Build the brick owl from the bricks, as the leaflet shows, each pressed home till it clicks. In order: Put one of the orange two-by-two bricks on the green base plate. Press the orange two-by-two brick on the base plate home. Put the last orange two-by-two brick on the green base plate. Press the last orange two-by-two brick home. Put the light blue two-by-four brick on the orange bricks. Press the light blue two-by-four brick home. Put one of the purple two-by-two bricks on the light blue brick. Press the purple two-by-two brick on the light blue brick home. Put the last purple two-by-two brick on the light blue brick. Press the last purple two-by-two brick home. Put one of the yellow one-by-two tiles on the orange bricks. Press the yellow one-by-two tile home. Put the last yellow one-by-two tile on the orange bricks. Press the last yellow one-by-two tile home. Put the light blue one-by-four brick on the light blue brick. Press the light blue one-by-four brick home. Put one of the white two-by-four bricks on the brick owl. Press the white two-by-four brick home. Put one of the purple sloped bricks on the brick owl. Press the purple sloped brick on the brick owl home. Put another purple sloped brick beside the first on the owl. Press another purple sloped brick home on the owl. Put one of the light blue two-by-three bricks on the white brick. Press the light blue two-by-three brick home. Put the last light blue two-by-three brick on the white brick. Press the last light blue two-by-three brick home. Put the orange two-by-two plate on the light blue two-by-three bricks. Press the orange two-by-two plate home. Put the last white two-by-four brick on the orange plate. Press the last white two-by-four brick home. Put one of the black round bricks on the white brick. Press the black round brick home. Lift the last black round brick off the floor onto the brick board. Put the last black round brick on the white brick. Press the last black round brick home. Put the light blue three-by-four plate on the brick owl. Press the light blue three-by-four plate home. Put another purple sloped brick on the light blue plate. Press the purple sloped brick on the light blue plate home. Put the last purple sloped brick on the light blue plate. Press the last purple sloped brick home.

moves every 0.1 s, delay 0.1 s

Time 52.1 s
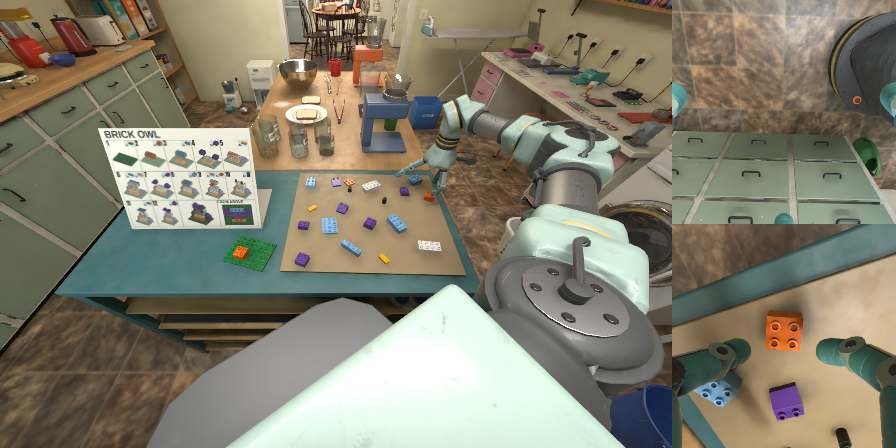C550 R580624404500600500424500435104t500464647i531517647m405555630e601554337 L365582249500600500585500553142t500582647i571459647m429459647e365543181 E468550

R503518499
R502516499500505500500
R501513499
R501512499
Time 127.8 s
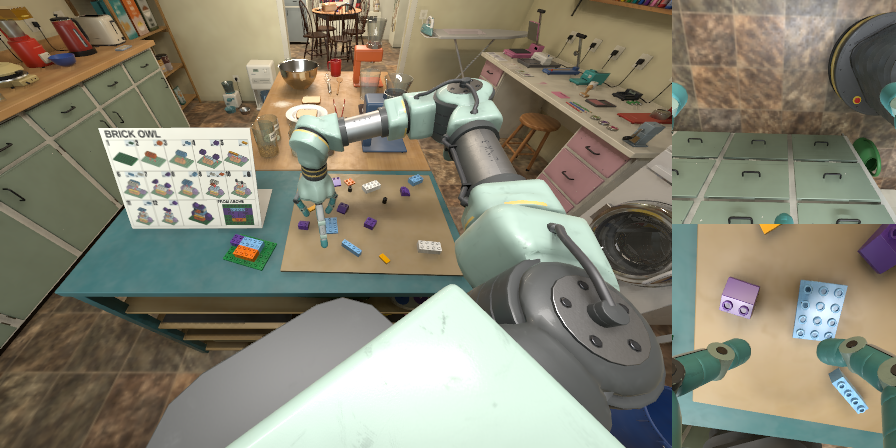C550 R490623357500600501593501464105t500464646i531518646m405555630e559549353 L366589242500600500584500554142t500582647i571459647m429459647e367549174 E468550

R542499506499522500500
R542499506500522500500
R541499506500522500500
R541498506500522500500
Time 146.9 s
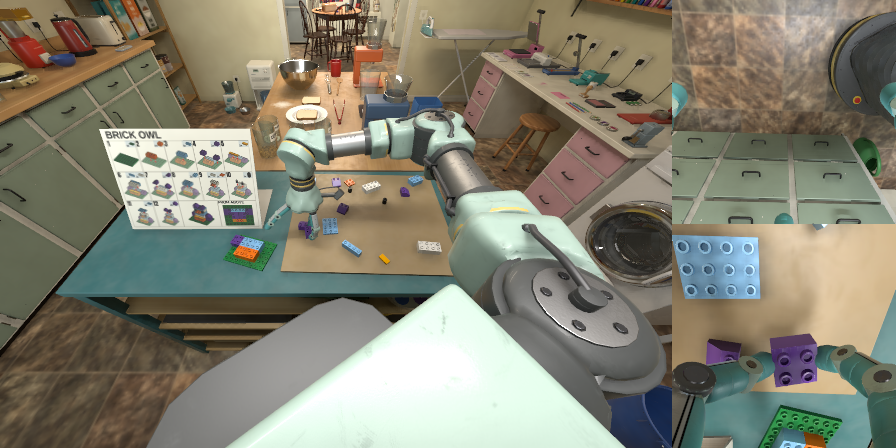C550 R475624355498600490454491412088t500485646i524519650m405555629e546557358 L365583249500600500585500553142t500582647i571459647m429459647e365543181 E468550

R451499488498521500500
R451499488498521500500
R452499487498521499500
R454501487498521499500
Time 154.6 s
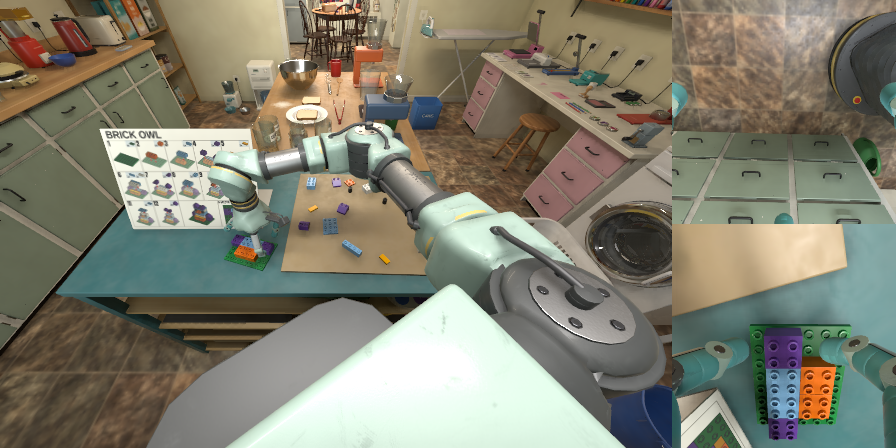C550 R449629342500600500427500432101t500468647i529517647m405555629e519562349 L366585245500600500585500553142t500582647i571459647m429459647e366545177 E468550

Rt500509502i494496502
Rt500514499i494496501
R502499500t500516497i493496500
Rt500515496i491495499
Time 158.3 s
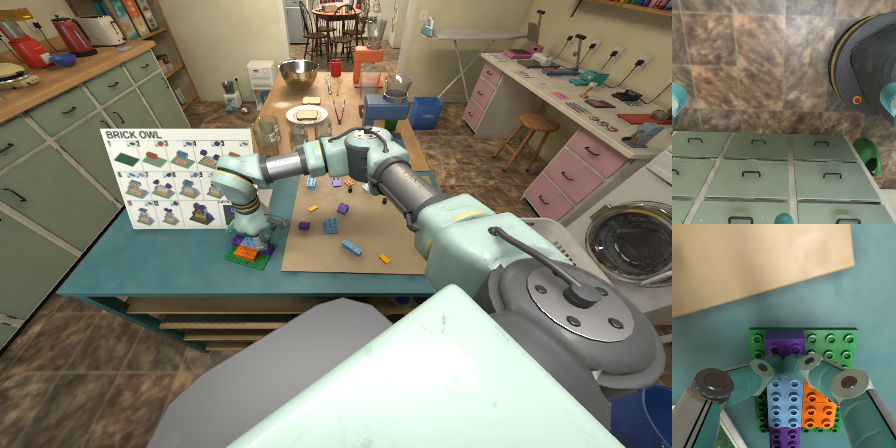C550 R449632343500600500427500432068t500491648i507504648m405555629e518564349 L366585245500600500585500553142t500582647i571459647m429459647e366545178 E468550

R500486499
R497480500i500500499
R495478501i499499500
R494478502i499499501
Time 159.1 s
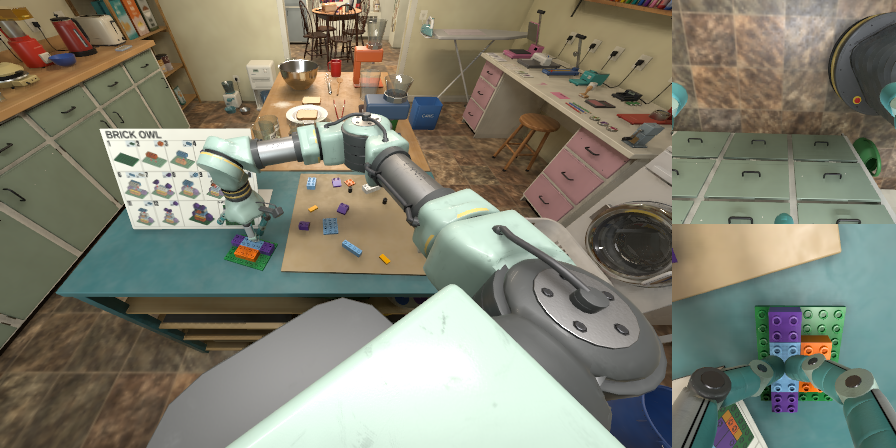C550 R446621344500600500427500432068t500492647i507505647m405555629e516557349 L366585245500600500585500553142t500582647i571459647m429459647e366545177 E468550

hold
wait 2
Rt500499500m501500500
Rt500489504i509505504m504498504
Rt500468507i530517507m511494509
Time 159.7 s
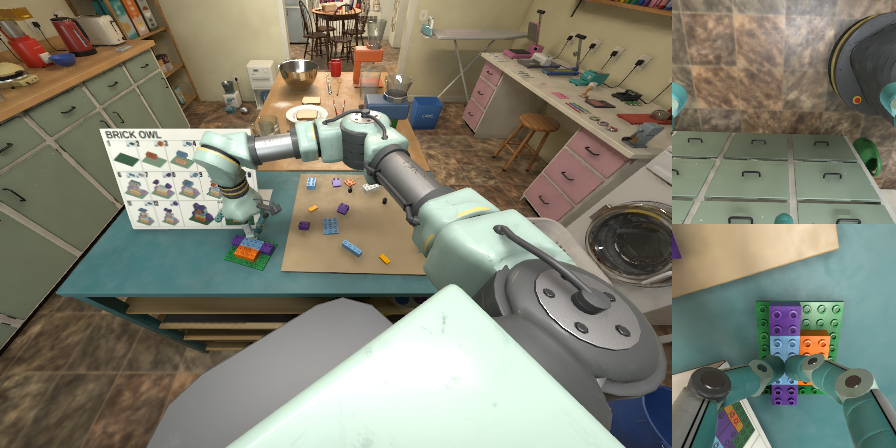C550 R445621344500600500427500432069t500491647i508505647m406554630e516556349 L366585245500600500585500553142t500582647i571459647m429459647e366545177 E468550

Rt500449505i548527504m518490514
Rt500447498i550528497m520489513
Rt500460493i537521492
Rt500476493
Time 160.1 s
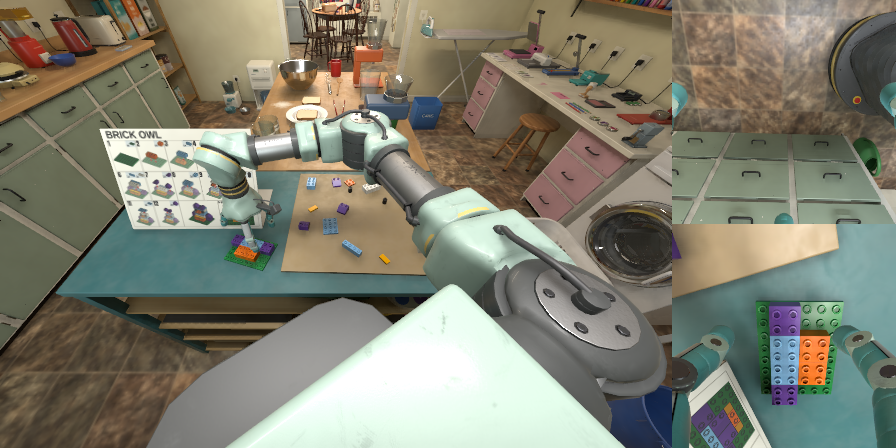C550 R445621344500600500427500432131t500433652i558533652m424544644e516556349 L366585245500600500585500553142t500582647i571459647m429459647e366545177 E468550

Rm503498502
hold
Rt500499500
R502499500500499500500t500507500i496498500m504498500
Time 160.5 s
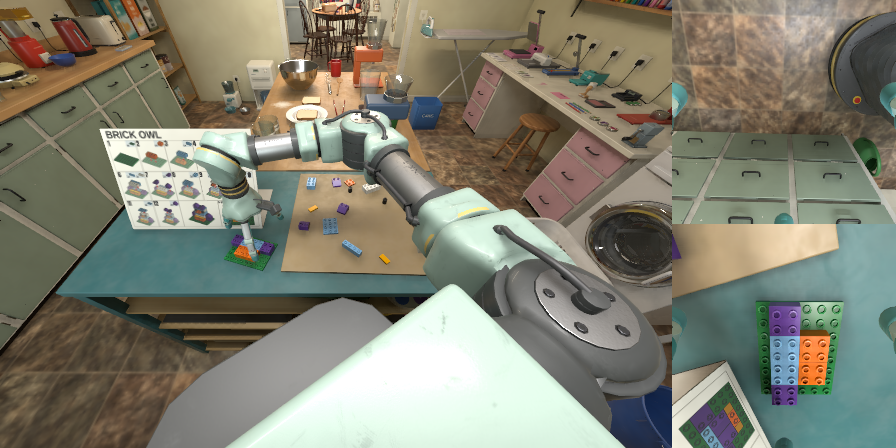C550 R445621344500600500427500432142t500417646i571541646m429541647e516556349 L366585245500600500585500553142t500582647i571459647m429459647e366545177 E468550

R506499505500495500500t500514500i489494500m510494500
R511499510500489500500t500512500i489494500m510494500
R516498516500483500500t500509500i490494500m509495500
R518498519500480500500t500506500i490494500m509495500
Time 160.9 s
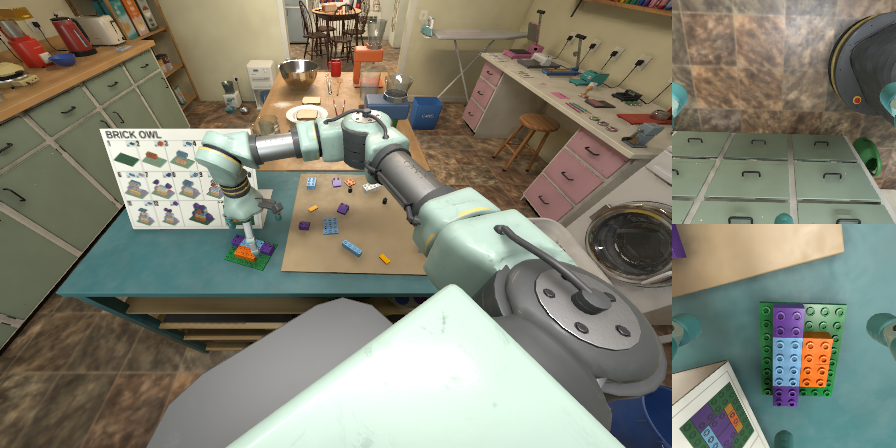C550 R447621346500600500432500427123t500430647i560534647m439535647e518555350 L366585245500600500585500553142t500582647i571459647m429459647e366545177 E468550

R519498520500478500500t500505500i490494500m509495500
R519499520500478500500t500505500i490494500m509495500
R520499520500478500500t500506500i490494500m509494500
R520499520500478500500t500508500i490494500m510494500
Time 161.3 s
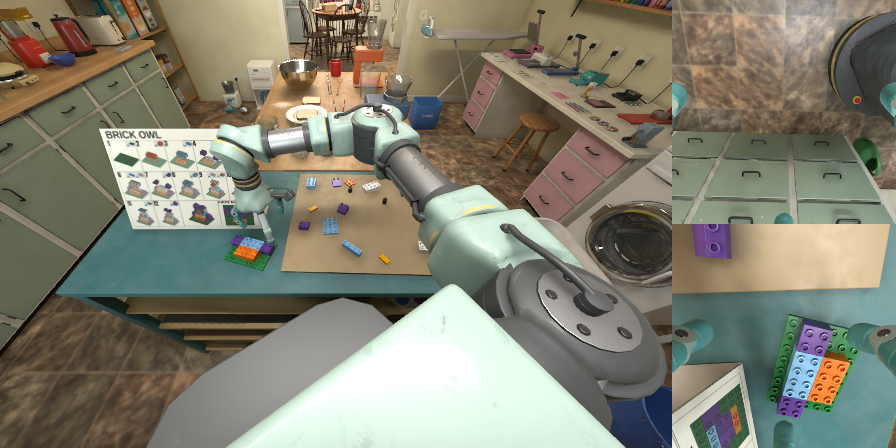C550 R451619356500600500451500413101t500438647i548527647m450529647e522552356 L365583249500600500585500553142t500582647i571459647m429459647e365543181 E468550

R520499520500478500500t500509500i490494497m510494500
R520499520500478500500t500509500i490494493m510494496
R520498520500478501500t500508499i489494488m510494491
R520498520500478501500t500508500i489494489m511494487
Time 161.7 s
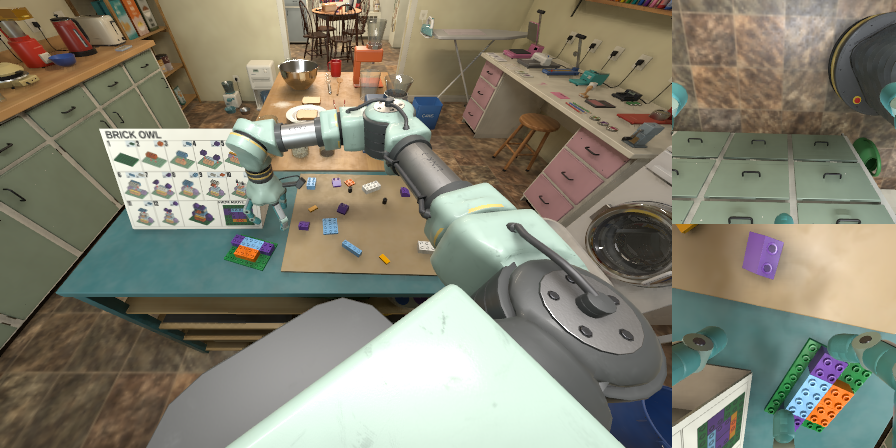C550 R457619363500600500473500404073t500449647i534519642m463521645e527550357 L365583249500600500585500553142t500582647i571459647m429459647e366543181 E468550

R521499520500478500500t500512494i490495493m510494490
R520499520500478500500t500512490i491495497m510495494
R520498520500478500500t500512488i495497499m508496498
R520498520500477500500t500511492i497498500
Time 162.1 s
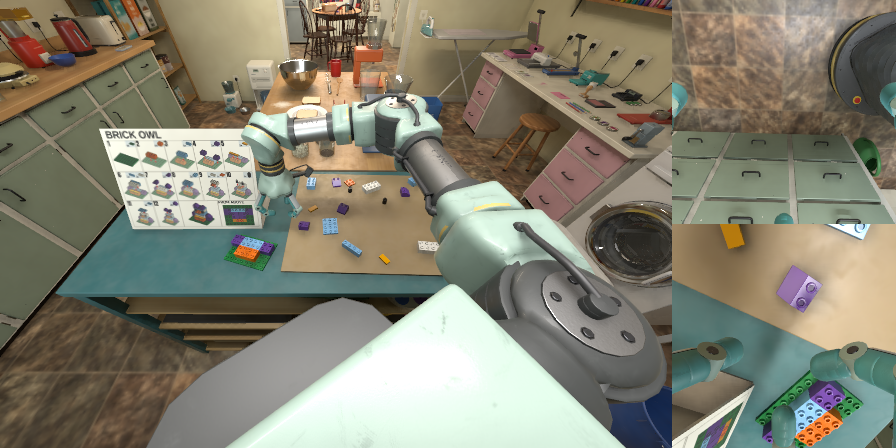C550 R463619369500600500497500400044t500464639i522513633m476514633e532548358 L365583249500600500585500553142t500582647i571459647m429459647e365543181 E468550

R520498520500477500500t500509496m503498500
R520499520500478500500t500506498
R519499520500478500500t500505499
R519499520500478500500t500495502i497498498m503498498
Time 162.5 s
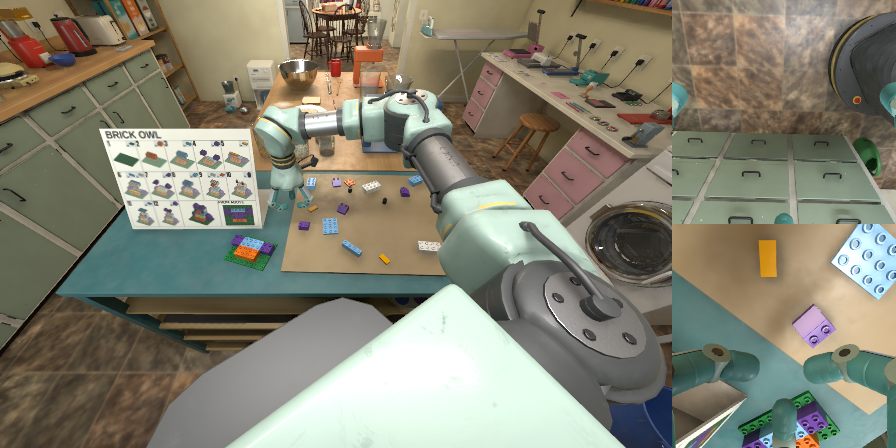C550 R468619375500600500521500402032t500474632i520512633m480512633e536547358 L365583249500600500585500553142t500582647i571459647m429459647e365543181 E468550

R519499521500478500500t500502500i499500500m500499500
R519499520501478500500m499500500
R520499521501478500500i501501501
R519500520500478501500
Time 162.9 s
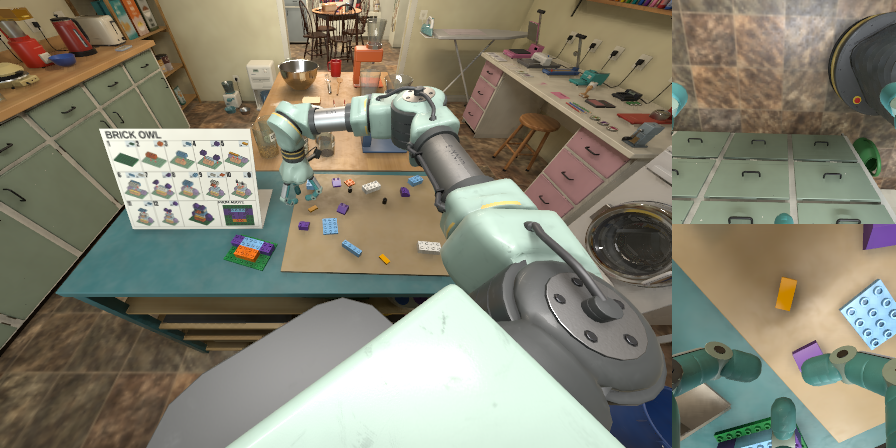C550 R474619382500600500544500410030t500476633i519511632m480511632e540546358 L365583249500600500585500553142t500582647i571459647m429459647e365543181 E468550

R517506517500480500500i501500500
R514512514500484500500
R510518508500490500500
R506519504
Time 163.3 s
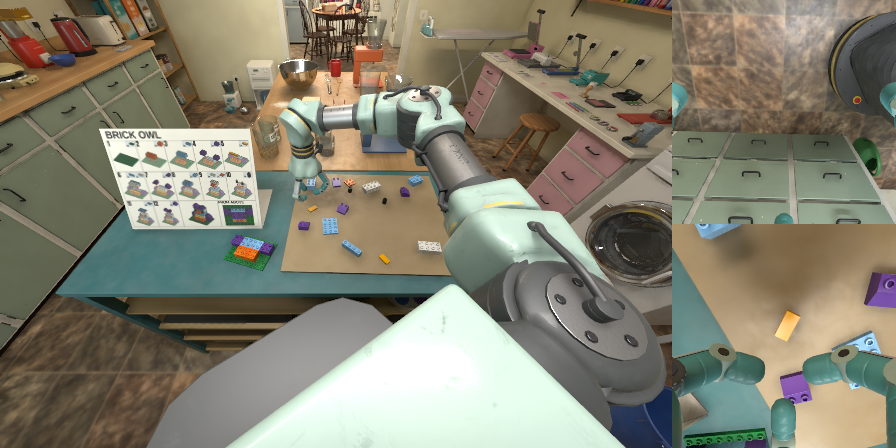C550 R479621388500600500562500421030t500477632i520511633m480511632e541547358 L365583249500600500585500553142t500582647i571459647m429459647e365543181 E468550

R503514501
hold
hold
hold
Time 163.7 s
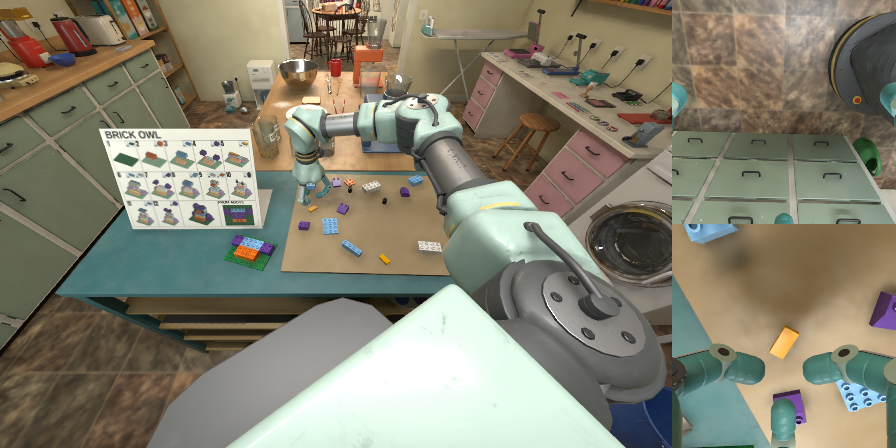C550 R479626388500600500564500423030t500477632i520511633m480511632e541549358 L365583249500600500585500553142t500582647i571459647m429459647e365543181 E468550

hold
R502503499t500494500i505503500m495503500
R503508499
R504511498
R504513498
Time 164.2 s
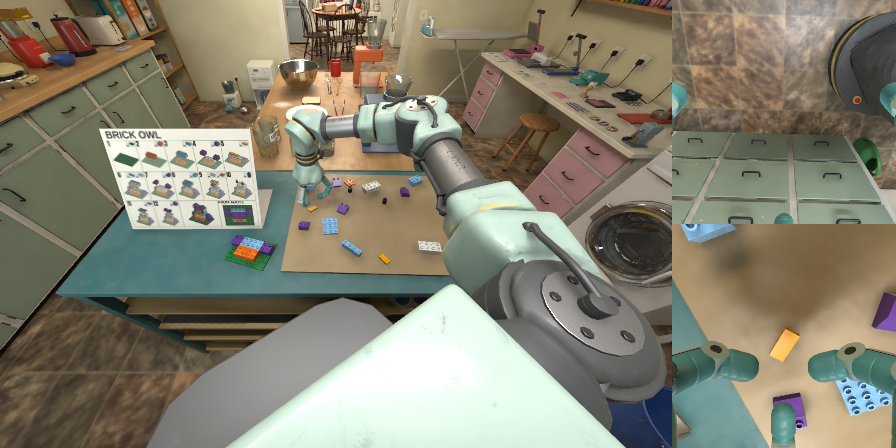C550 R480628388500600500564500423041t500471632i524514633m475514632e542551358 L365583249500600500585500553142t500582647i571459647m429459647e365543181 E468550

R504513497
R503512498
R503511498
R502510499
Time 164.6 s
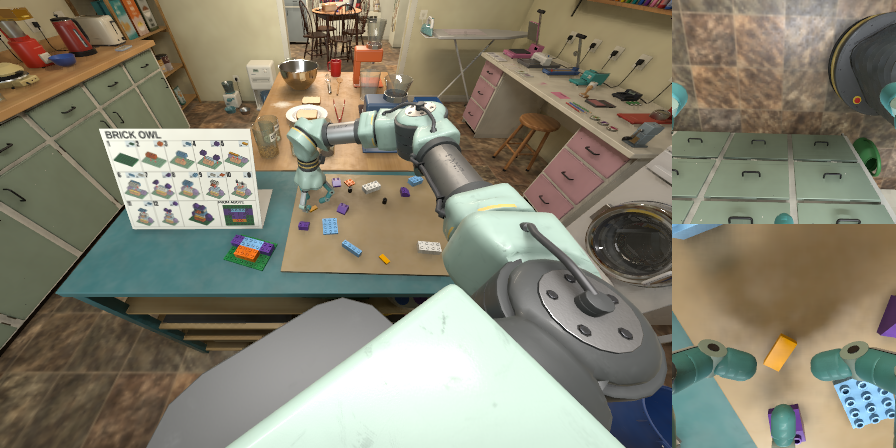C550 R480632388500600500564500423042t500471632i525514633m475514632e542553358 L365583249500600500585500553142t500582647i571459647m429459647e365543181 E468550

R502510499
R501510499
R501510499
R501509499
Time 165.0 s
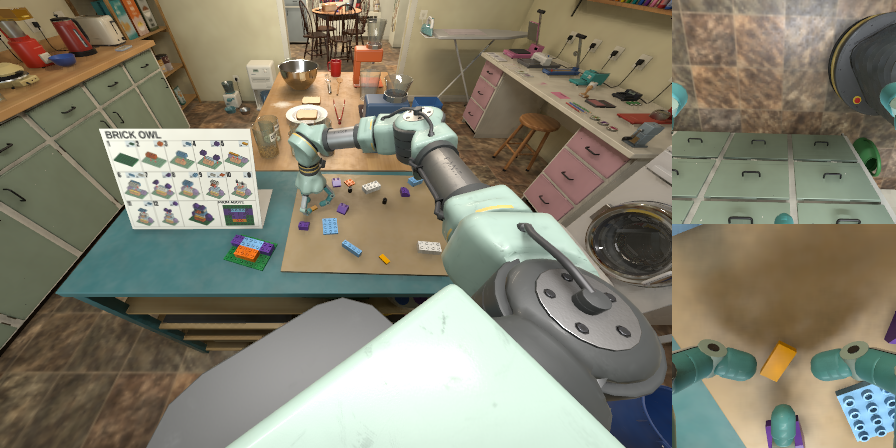C550 R480635388500600500564500423042t500471632i525514633m475514632e542555358 L365583249500600500585500553142t500582647i571459647m429459647e365543181 E468550

hold
R502503500
hold
hold
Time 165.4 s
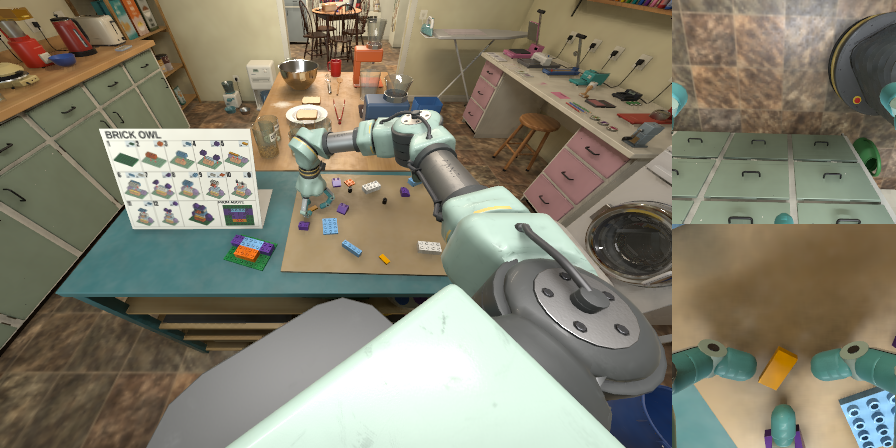C550 R481637388500600500564500423042t500471632i525514633m475514632e541556358 L365583249500600500585500553142t500582647i571459647m429459647e365543181 E468550

R501499499
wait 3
R501500500
R501501500
hold
hold
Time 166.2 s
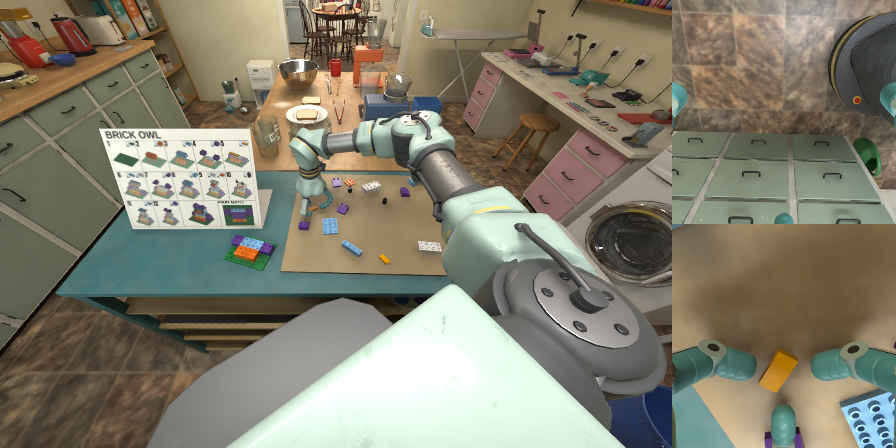C550 R481638388500600500564500423042t500471632i525514633m475514632e541557358 L365583249500600500585500553142t500582647i571459647m429459647e365543181 E468550

hold
hold
R501500499
R501502499
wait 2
